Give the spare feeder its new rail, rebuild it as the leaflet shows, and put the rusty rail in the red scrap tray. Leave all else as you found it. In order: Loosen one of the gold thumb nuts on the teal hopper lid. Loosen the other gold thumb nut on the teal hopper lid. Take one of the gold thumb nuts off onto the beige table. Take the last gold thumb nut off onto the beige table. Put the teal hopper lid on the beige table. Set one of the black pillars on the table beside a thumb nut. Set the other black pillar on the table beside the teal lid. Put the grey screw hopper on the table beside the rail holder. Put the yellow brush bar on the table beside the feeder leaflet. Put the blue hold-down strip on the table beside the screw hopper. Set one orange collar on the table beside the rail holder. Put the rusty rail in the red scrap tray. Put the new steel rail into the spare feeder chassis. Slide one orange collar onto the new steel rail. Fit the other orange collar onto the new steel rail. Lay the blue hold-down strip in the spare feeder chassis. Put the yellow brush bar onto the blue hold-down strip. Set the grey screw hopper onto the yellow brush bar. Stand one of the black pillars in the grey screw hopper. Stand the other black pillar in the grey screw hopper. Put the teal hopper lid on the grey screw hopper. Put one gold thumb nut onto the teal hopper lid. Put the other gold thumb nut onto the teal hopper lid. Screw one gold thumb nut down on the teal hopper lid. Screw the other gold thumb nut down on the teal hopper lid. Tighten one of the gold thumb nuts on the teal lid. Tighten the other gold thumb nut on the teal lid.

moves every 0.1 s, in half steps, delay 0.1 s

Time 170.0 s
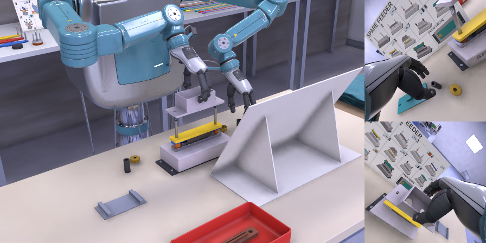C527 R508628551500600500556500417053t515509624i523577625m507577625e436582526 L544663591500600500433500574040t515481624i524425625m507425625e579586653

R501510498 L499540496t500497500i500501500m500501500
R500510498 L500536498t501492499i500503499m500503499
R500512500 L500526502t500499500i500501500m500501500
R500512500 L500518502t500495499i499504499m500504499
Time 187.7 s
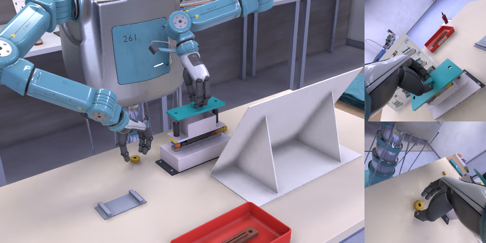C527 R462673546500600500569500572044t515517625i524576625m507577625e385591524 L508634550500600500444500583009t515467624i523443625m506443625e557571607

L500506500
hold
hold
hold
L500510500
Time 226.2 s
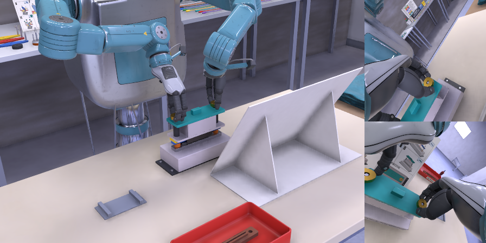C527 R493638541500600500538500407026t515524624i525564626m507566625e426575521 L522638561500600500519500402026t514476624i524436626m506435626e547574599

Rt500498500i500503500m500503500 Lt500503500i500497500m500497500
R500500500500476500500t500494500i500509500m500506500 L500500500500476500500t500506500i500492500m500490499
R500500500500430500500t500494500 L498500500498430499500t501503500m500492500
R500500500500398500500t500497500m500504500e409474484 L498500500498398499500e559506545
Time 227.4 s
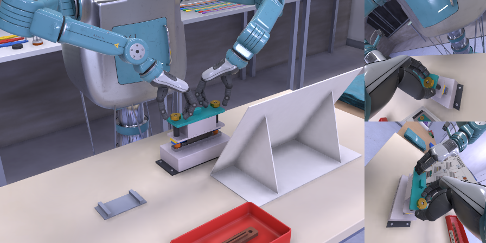C527 R493638541499600500597501524039t515519624i524574625m507573625e407560519 L522638561500600500600500505039t515481624i524427625m506426625e570573624

R500500500500438500500 L501500498500440500500
R500500500500426500500 L500500498500428500500e518456537
R499500502500420500500 L502500500500420500500
R499500504500428500500 L500500500500430500500e500426515
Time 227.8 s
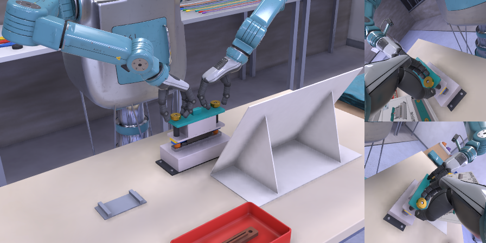C527 R493638541500600500575500566039t515519624i524574625m507573625e410570519 L522639561501600500586499552039t515480624i524427625m506426625e574565631

R500500502500444500500 L500498500498444500500
R500500500500452500500 L500498500498452500500e483440492
R500502498500454500500 L499500502500454502500e491472496
R500502500500454500500 L499502502502454501500e509514510
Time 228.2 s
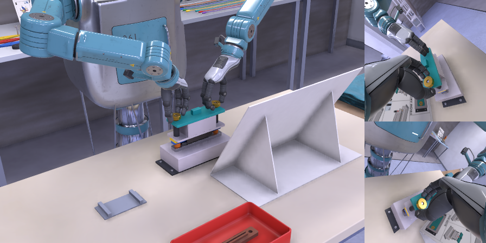C527 R493638541500600500541500591039t515519624i524574625m507573625e419574520 L522639561501600500558500582040t515480624i524427625m506426625e572553631

R500500500498442500500 L500500500500440500500
R500500502498424500500e571502519 L501500498500422498500e520592515
R500502500498410500500 L503498495498408499500
R500502500498398500500 L506500499498396499500
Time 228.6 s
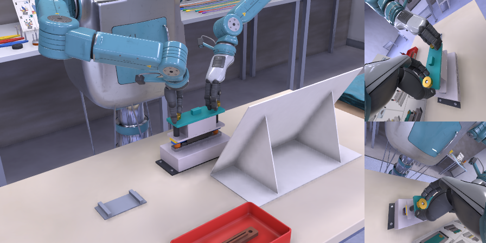C527 R493638541501600500493500600039t515519624i524574625m507573625e432575523 L522639561500600501513499599040t515481624i524427625m506426625e575568632

R500500500498390500500e587494542 L501498498498390499500e466534430
R500500498498388500500 L500498498500386498500
R500500498499404502500 L500500500500404498500e449508420
R500500500499448502500 L500500502500446498500
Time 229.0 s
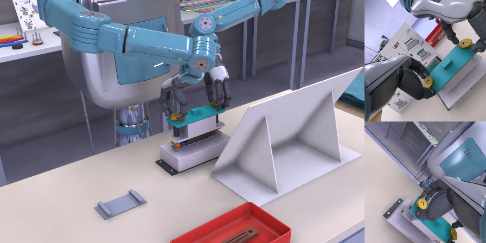C527 R493638541501600501424500565039t515519624i524574625m507573625e448575531 L522638561499600500438500579040t515481624i524427625m506426625e566573617

R500500500498484500500 L500500500
R500500500 L498500500
hold
Rt500505500i500497500m500496500 Lt500494500i500504500m500505500
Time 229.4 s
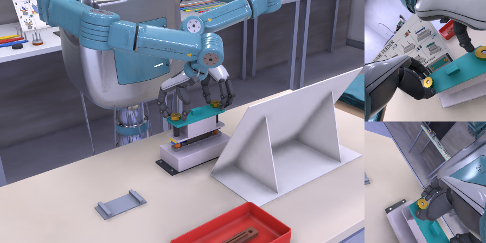C527 R493638541500600501415500553039t515519624i524574625m507573625e449575532 L522638561500600500427500569040t515480624i524427625m506426625e565573615

Li500505500
Rt500505500i500497500m500496500 Lt500494500m500505500
Rt500504500i500497500m500496500 Lt500495500i500505500m500505500
Rt500504500i500497500m500496500 Lt500501500i500505500m500505500
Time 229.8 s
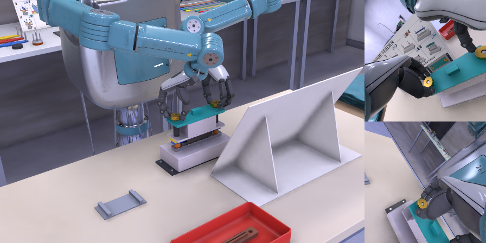C527 R493638541500600500416500554031t515524624i524571625m507569625e449575532 L522638561500600500427500569030t515476624i524431625m506431625e565573615

Rt500499500i500497501m500496501 Li500505500m500505500
Ri500497501m500496501 Li500505500m500505500
Ri500496500m499500500 Li499500500m500505500
Ri500494500m500501500 Lt500498500i500501500m500501500
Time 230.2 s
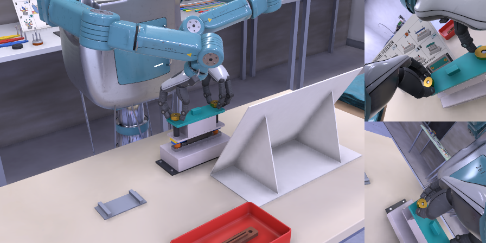C527 R493638541500600500416500554028t515524624i524567626m507566626e449575532 L522638561500600500427500569026t515477625i524436626m506436626e565573615

Ri500494500m500501499 Lt501492498i499504498m500503498
Rt500502500i500499500m500499500 Lt501487497i499507498m500505497
Rt501507499i500498499m500496499
Rt501508499m500496499 Lm500506498
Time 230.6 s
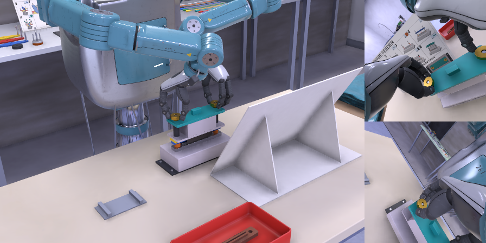C527 R493638541500600500416500554025t515525624i524565626m506565625e448575532 L522638561500600500427500569023t515475624i524436625m506437625e565573615

Ri499497499
R500500500500518500500t500509498i499495498m500495498 L500500500500516500500
R500500500500560500500t500510498i499494498m500494498e473500482 L500500500500560502500
R500500500500596500500t501511497i499494498 L498502500500596502500
R500500500500610500500m500493498 L498502500500610500500t501489498e545472579
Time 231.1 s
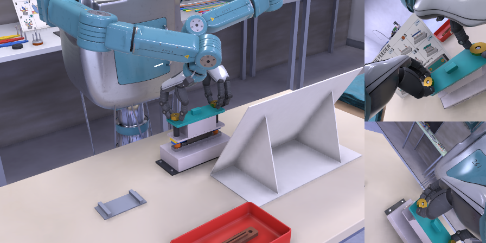C527 R493638541500600500434500576023t514526624i524564625m507565625e443575528 L522638561500600500450500587023t515475624i524436625m506437625e570571624

R502500500500608500500t502513497i499493498e416500462 L498502500502608500500t500487497i499508498
R502500500500596500500t502514497i499492498m499492497 L499502502502598501500t500486497m500507498
R501500498502586500500t502515496m499491497 L499502504501586504500t500485496i499509497m500507497e503450520
R501498498501574498500 L499502502500574502500
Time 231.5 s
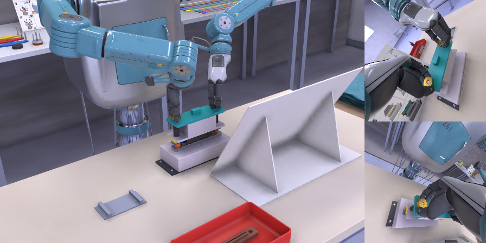C527 R493639541499600499503501600023t515527624i524564625m506565625e426575521 L522638561501600501523499597023t515474624i524436625m506437626e574562633

R500498498500562498500i498491498e441488486 L499502502500562502500
R500500498500554498500 L500500502500552502500e499494496
R502500500500550498500 L500500502500548500500
R501500498500552500500 L500502502502552500500t501489497i498508498m500507497
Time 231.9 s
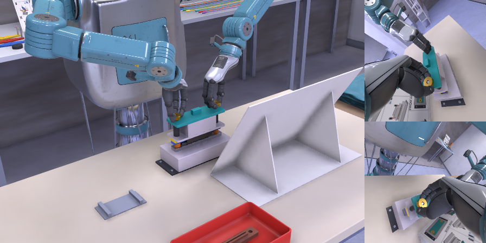C527 R493639541500600500547500588022t515527624i524564626m506565625e415573519 L522638561500600500562500578022t515474624i524436625m506437625e574560632

R501500498500564500500t502512497i499493497m500493497e458470496 L500502502502564500500t502487497i498509498m500508497
R501500496498576500500t502514497i498492497m500492497e463444499 L500500502500578502500t502486497
R501500496498576499500t502514496e476426504 L499500502500578502500
R501500498500562498500t501514496i498491498 L499500502500564500500t501486497
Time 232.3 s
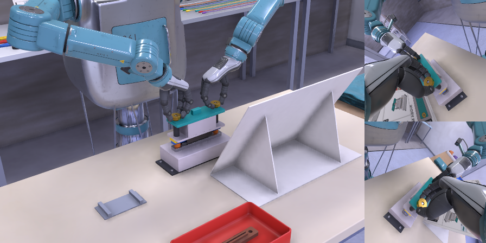C527 R493639541499600500583501555022t516527624i524564625m506564625e408563519 L522638560500600500592500539023t515474624i524436626m506437625e573571628

R500498498500550498500 L500500502500552500500
R500498498500544500500e513448511 L500500502500546500500
R498500500500542500500e501484504 L500500502500544498500
R498500500500548502500e482530492 L500500502501550498500
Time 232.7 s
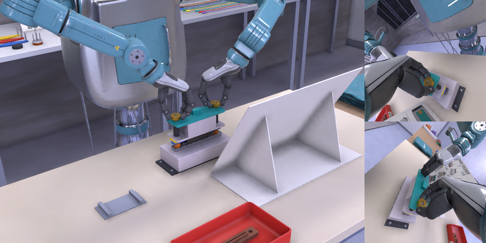C527 R493639541500600500598500521022t516527624i524564626m506564625e410553521 L522638561499600500600501502023t515474624i524436626m506437625e569574621

R498502500500566502500t500513497i499492498m500493497 L500500502501566498500
R500500498500584500500t501514497m500492497e485588489 L500500502500582498500e454504442
R499500496498598499500i499492497 L503502503500596498500t501486496m500507497
R499500496498608500500t502515496 L502502501500606498500t501490498i499507498m500505498e430496429
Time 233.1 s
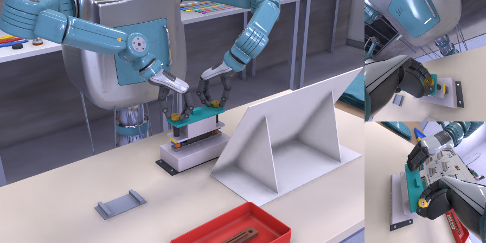C527 R493639541499600501595501469022t515527624i524564626m507564625e408568518 L522638561500600499587500451023t515474624i524436626m506437625e559576609

R500500498500612500500 L502500501502610500500
R500500498500612500500e597520517 L504500501500610500500t501489497
R498500499498580500500e576504516 L502500501500580498500t501490497
R500498500498536500500 L502500501500536498500
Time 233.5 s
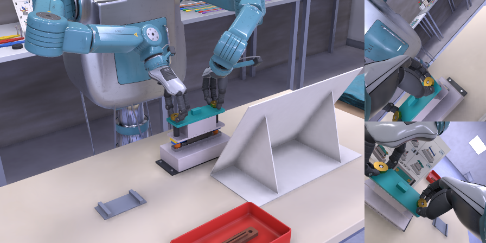C527 R493639541500600501545501411022t515526624i525563625m507564625e425573521 L522639561499600500527500404023t515474624i524436626m506437625e547575599

L502500500t501488497
Rt501514496i498494498m499494497 Lt502486497i499507498m500506498
Rt501513497
Rt501506499i499497499m500497499 Lt501494499i499503499m500503499
